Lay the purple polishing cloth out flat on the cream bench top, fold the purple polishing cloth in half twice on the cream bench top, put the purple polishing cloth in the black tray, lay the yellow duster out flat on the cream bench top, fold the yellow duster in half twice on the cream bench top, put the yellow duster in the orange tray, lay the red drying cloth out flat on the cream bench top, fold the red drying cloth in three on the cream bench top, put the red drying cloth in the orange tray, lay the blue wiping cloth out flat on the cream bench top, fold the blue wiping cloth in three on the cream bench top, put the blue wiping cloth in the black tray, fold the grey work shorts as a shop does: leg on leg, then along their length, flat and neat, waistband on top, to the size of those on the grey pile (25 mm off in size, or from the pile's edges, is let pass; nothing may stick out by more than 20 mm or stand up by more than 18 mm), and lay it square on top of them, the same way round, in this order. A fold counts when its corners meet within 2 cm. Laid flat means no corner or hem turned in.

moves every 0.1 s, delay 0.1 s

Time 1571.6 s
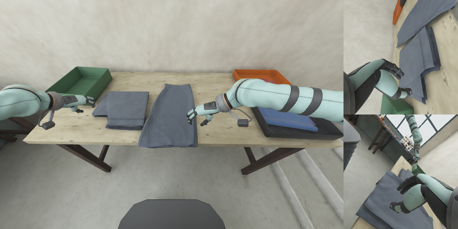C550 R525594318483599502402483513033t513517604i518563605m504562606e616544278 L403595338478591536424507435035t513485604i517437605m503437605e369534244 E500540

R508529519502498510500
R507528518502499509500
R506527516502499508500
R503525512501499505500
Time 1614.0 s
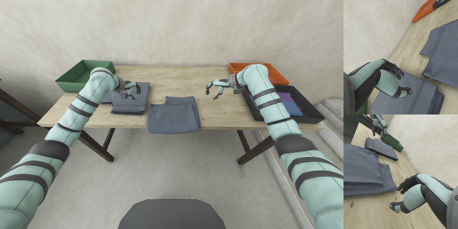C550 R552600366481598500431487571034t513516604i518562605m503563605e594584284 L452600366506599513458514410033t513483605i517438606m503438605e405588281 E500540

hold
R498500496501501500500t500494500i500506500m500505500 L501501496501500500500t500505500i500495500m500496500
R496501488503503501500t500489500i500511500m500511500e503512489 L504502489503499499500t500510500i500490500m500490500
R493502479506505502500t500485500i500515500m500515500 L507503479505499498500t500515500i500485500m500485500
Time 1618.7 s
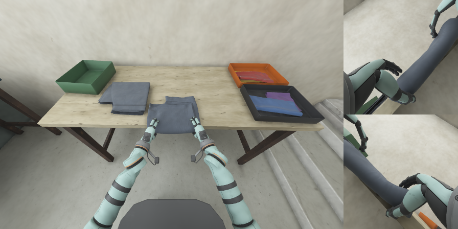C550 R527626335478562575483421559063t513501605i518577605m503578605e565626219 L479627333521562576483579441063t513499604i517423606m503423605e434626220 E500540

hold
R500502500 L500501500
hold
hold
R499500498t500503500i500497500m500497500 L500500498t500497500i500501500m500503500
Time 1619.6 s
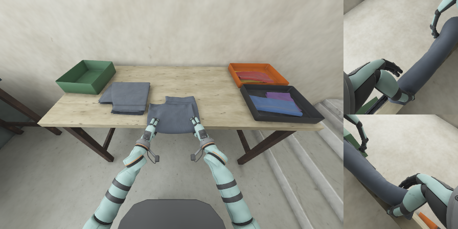C550 R527625335478562575483422560054t513506605i518572605m503573605e565626220 L480625334521562576483579441055t513495604i517426606m503427605e433626222 E500540

R499500496i500495500m500495500 L500500496t500495500i500504500m500505500
R500500496t500504500i500495500m500495500 L500500496t500495500m500505500
R501500496t500504500i500495500m500495500 L500500495t500495500i500504500m500505500
R500501496t500504500i500495500m500495500 L500501495t500496500i500504500m500505500
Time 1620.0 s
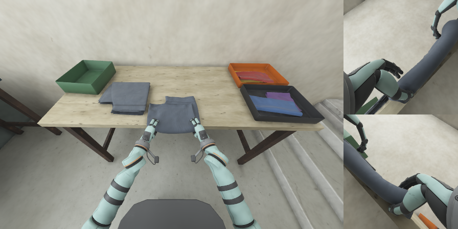C550 R527624334478561576482421559043t513510605i518566605m503567605e566626219 L480624332522562576483579441045t513490604i517430606m503434605e432626221 E500540

R500501496t500504500i500495500m500495500 L500501496t500496500i500504500m500505500
R500501497t500504500i500495500m500495500 Lt500496500i500505500m500505500
Rt500504500i500495500m500494500 Lt500496500i500505500m500505500
R500502499t500505500i500495500m500494500 Lt500496500i500506500m500505500
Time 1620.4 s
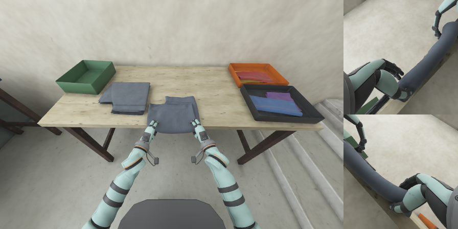C550 R527624332478561576482421559033t513515605i518560605m503561606e566626218 L480624331522562576483579441035t513486605i517435606m503440605e432626220 E500540

Rt500505500i500495500m500494500 Lt500496500i500506500m500505500
Rt500505500i500495500m500494500 Lt500495500i500506500m500505500
Rt500505500i500495500m500494499 Lt500495500i500506500m500506500
Rt500505500i500495500m500493499 Lt500495500i500506500m500506500
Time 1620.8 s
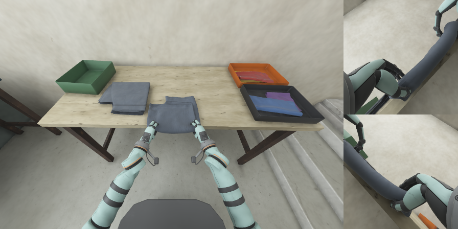C550 R527624332478561576482421559022t513519605i518554605m503555606e566626218 L480624331522562576483579441025t513482605i517443606m503446606e432626220 E500540

Rt500506500i500494500m500493499 Lt500494500i500507500m500506500
Rt500506500i500494500 Lt500494499i500507499m500507499
Rt500506500i500494500m500494500 Lt500494499i500507499m500507499
Rt500507499i500493499m500494499 Lt500494500i500507500m500507499
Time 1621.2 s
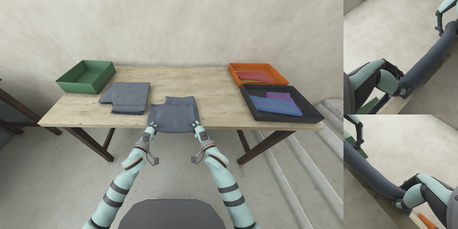C550 R527624332478561576482421559011t513525605i518548606m503549606e566626218 L480624331522562576483579441013t513477605i517451605m503452606e432626220 E500540

Rt500508499i500492498m500493499 Lm500507499
Rt500503499i500492498m500492499 L500502499t500494500i500507499m500507499
Ri500497499 Lt499497499i500508498m501508499
Rt500511497i499493497m501495497 Lt499493498i500504498m501504498
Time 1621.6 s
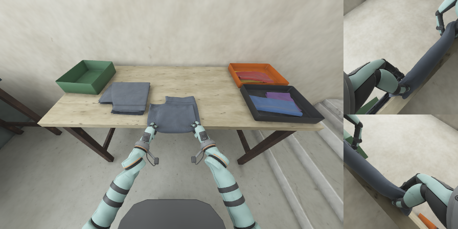C550 R527624332478561576482421559009t513524606i519545606m503545607e566626218 L480624331522562576483579441008t513476606i518455606m503456607e432626220 E500540

Rt501521494i498489495m501493495 Lt500484496i499509497m501506497
Rt503528490i498485493m501491494 Lt501476492i499513494m501508495
Rt503529489i498485493 Lt502472490i499515493m501509495
Li500515493m500509495
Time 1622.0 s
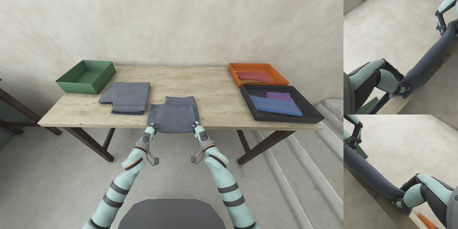C550 R527624332478561576482421559006t512526605i518543606m503544606e566626218 L480624331522562576483579441004t513475605i515458605m505459606e432626220 E500540

Rt503527490
hold
Lm501509495
Rm502490495 Lt502473489
hold
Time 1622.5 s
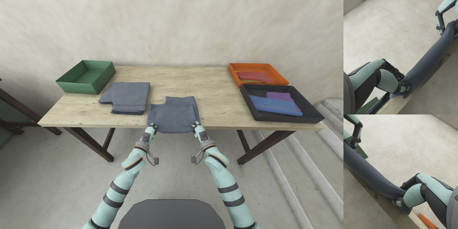C550 R527624332478561576482421559005t513526605i520544606m502544606e566626218 L480624331522562576483579441003t514474605i517458605m502459606e432626220 E500540

hold
hold
Li498516492
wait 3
Li497516493
hold
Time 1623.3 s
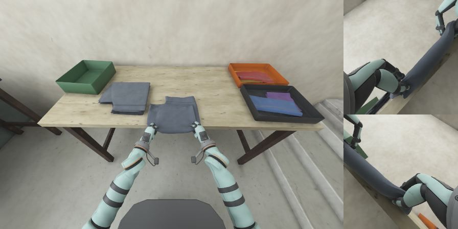C550 R527624332478561576482421559005t514527605i520544606m505545606e566626218 L480624331522562576483579441003t515474605i519458605m502459606e432626220 E500540

hold
R500501500 L500501500m502509495
R500497500498500499500 L500497500499500501500
R499493500496501498500 L500492501497499501500t501472489
R499487501494501498500 L500487502494499502500i498516492
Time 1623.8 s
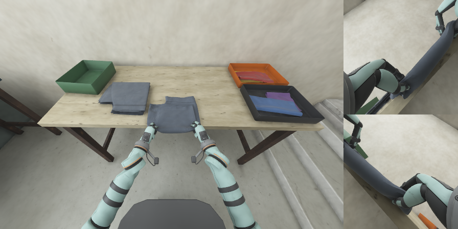C550 R527623332478562575482422560005t514527605i520544606m505545606e566626218 L480623331522562575482578440003t514474605i518458605m502460605e431626220 E500540

R500482501492500498500e505500515 L500483502493500502500e483497522
R500480502491500497500e510499521 L501481501492500502500
R500480502492500497500e511498525 L501480501492500503500
R500480503492500498500e511497527 L500480501492500503500
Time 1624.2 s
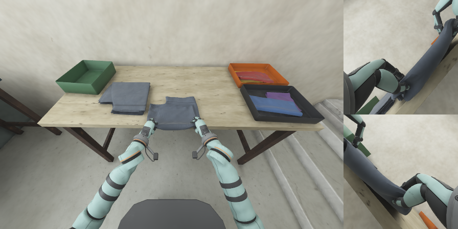C550 R527616333481571567480430568005t513527605i520544606m505545606e568626224 L480616332519570568481571432003t514474605i518458605m502460605e426625229 E500540

R500480504492500498500e511496531 L499480502492500502500
R500480503492500498500e510495532 L500480504492500502500
R500479503492500498500e508493534 L502480504492500503500
R501480504492500497500e506491535 L501480504493500503500e507494530
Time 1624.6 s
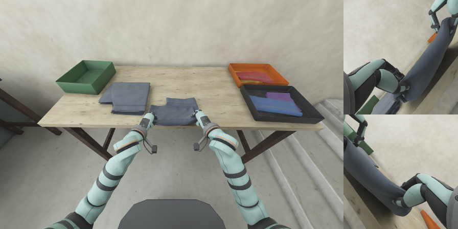C550 R527607335483580558478439576005t513527605i520544606m505545606e572624237 L480607333517579559478561424002t514474605i518458605m502460605e426624239 E500540

R501481504493500497500 L500480504493500502500e502491532
R500484503494500498500 L499484503494500501500
R500489501496500499500 L499489502496500501500
R500495499498500499500 L500494500498499501500
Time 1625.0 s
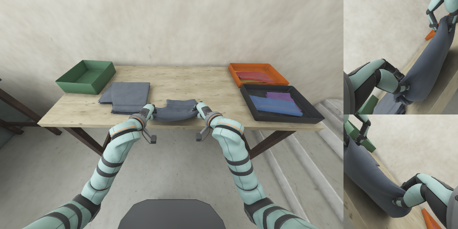C550 R527599336486586549476449582005t513527605i520544606m505545606e572621250 L480599334514585550476552418002t514474605i518458605m502460605e429621251 E500540

R500498499
hold
hold
hold
hold
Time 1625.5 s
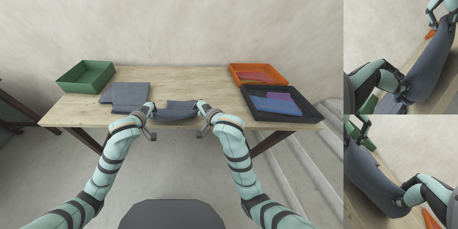C550 R527597336487587548475451583005t513527605i520544606m505545606e571621252 L480598335513586549477551417002t514474605i518458605m502460605e430620253 E500540

hold
R500500499 L500500498
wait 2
L500500499
hold
R500498499499500500500 L500498499499501500500e497497507
R500494500 L500494500498501501500e496494513
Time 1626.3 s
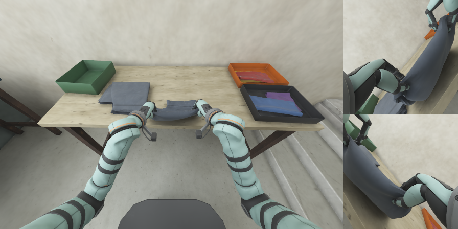C550 R527597336487587548475451583005t513527605i520544606m505545606e571621252 L480597335513586549477551417002t514474605i518458605m502460605e431620252 E500540

R500489501498500499500e501493516 L499489502497500501500e498491518
R499485501496500499500e505488524 L499484503496500501500e502489523
R500483502495499499500 L500483503495501502500e505487525
R501482503495499498500e494487525 L501482504495501502500e503485527
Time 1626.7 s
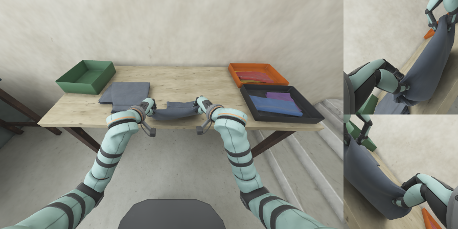C550 R527593337487589544475454585005t513527605i520544606m505545606e571618258 L480593335513588545475547415002t514474605i518458605m502460605e430617260 E500540

R500482503495500498500 L501482504495500501500e504484527
R499483503495500499500e492486524 L500482504495500501500
R499483503495499499500e500483525 L499481504495501502500e511484523
R500482502495499498500e501481525 L500481504495501502500e504481525
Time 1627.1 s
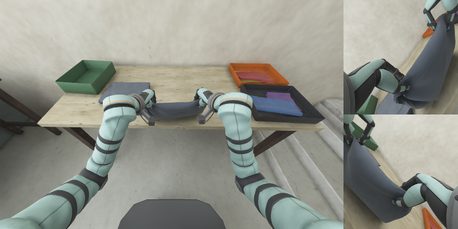C550 R527585338489592537473462588005t513527605i520544606m505544606e568612269 L480585337511592538474539412002t514474605i518458605m502460605e432611270 E500540

R500482503495500498500 L501482504495500502500e503480524
R500481504496500499500 L500482504495500502500
R500481503496500499500e493482520 L500481504495500501500e509481519
R500481503495500498500e501478522 L501482504495500501500e502478520
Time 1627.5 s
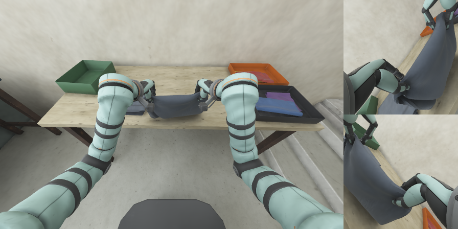C550 R527577340490595530472469591005t513527605i520544606m505544606e566605278 L480577339509595530472531409002t515474605i518458605m502460605e435603280 E500540

R500481504495500498500e503476522 L500482504496500502500e500477519
R500481505496500498500 L499481504496500502500
R500481505496500499500e499477518 L499481504495500501500
R500482504495500499500e507474518 L500482504495500501500e503477516
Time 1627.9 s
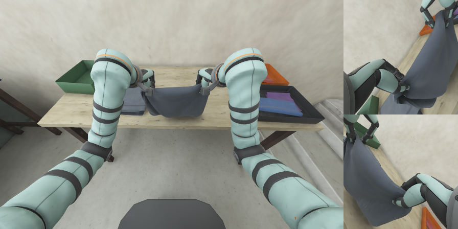C550 R527569342493597523471476593005t513527605i520543606m505544606e566595287 L480569342506597523471524407002t515474605i518458605m502460605e436594288 E500540

R500482503495500498500e515470517 L501482504495500502500e493472517
R500482503495500498500e519467516 L501481504495500502500e487468517
R501482503495500499500e520465514 L500481504495500501500e484466515
R501481504495500499500e518464512 L500481504495500501500e484465513
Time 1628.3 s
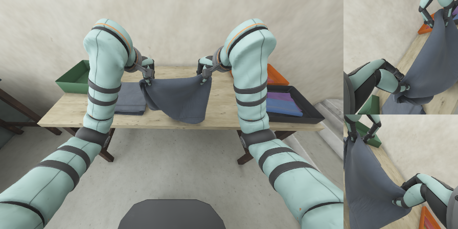C550 R527561344496599515471484594005t513526605i520543606m505544606e571582295 L480560344504599515471516406002t515474605i518458605m502460605e434582295 E500540

R500481503495500499500e516463510 L500481502495500502500e484464511
R499482501496500499500e515464507 L499481500496500501500e484464508
R500484499496500499500 L498483500497500501500
R500487498497499499500e508476503 L499487499497500501500e491476504
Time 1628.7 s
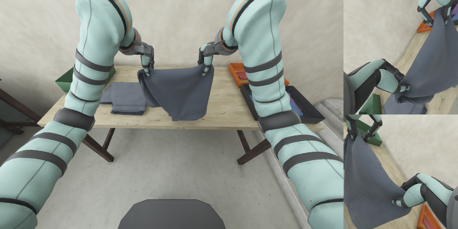C550 R527553346498600508471492595005t513526605i520543606m505544606e579566299 L480552345502600508471508405002t515474605i518458605m502460605e427566300 E500540

R500492498 L500492498498500500500
R500496499500500500500
L499499499
R500500499500500500500
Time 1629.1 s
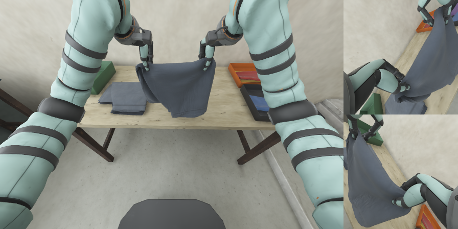C550 R527548345499600505470495595005t513526605i520543606m505544606e581559300 L480548345501600505471505405002t515474605i518458605m502460605e425559301 E500540

hold
hold
hold
hold
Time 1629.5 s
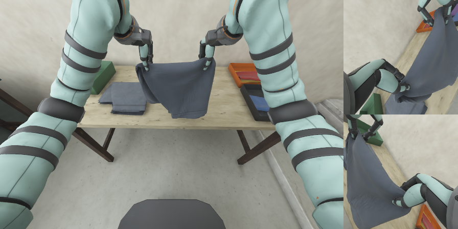C550 R527548345498600505470495595005t513526605i520543606m505544606e581559300 L480548345501600505471505405002t515474605i518458605m502460605e425559301 E500540

hold
hold
hold
hold
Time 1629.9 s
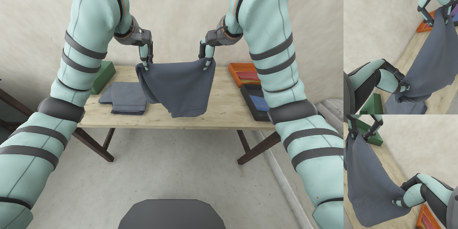C550 R527548345498600505470495595005t513526605i520543606m505544606e581559300 L480548345501600505471505405002t515474605i518458605m502460605e425559301 E500540

hold
hold
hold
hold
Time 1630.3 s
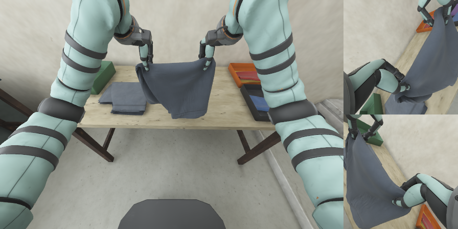C550 R527548345498600505470495595005t513526605i520543606m505544606e581560300 L480548345501600505471505405002t515474605i518458605m502460605e425559301 E500540

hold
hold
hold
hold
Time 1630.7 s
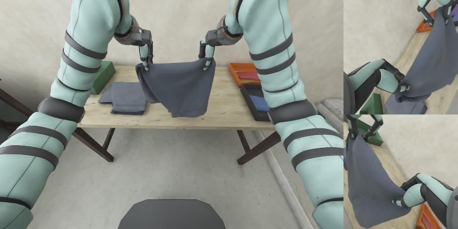C550 R527548345498600505470495595005t513526605i520543606m505544606e581560300 L480548345501600505471505405002t515474605i518458605m502460605e425559301 E500540

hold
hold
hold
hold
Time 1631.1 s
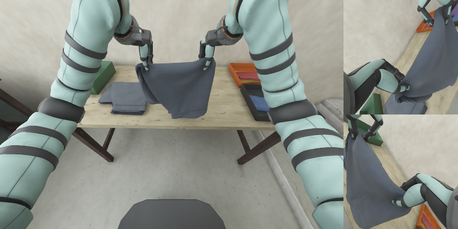C550 R527548345498600505470495595005t513526605i520543606m505544606e581560300 L480548345501600505471505405002t515474605i518458605m502460605e425559301 E500540

R500500498
hold
hold
hold
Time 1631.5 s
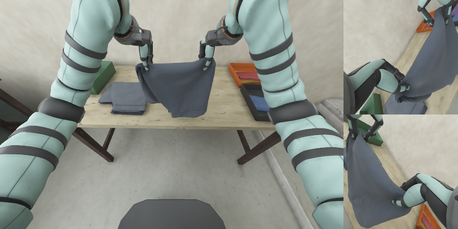C550 R527548345498600505470495595005t513526605i520543606m505544606e581559300 L480548345501600505471505405002t515474605i518458605m502460605e425559301 E500540

hold
hold
hold
hold
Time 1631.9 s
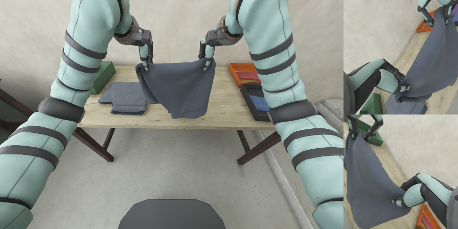C550 R527548345498600505470495595005t513526605i520543606m505544606e581559300 L480548345501600505471505405002t515474605i518458605m502460605e425559301 E500540

hold
hold
R500502499e502499499 L500495498e498492501
R500505498 L501491499
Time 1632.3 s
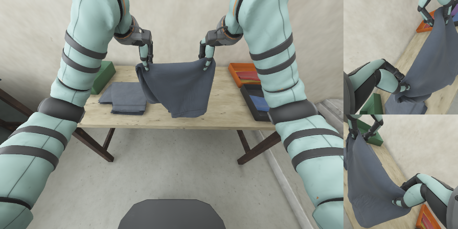C550 R527548345498600505470495595005t513526605i520543606m505544606e581559300 L480548345501600505471505405002t515474605i518458605m502460605e425559301 E500540

R500505498e505499498 L501489499e497484501
R500505498 L501490499
L500493498
hold
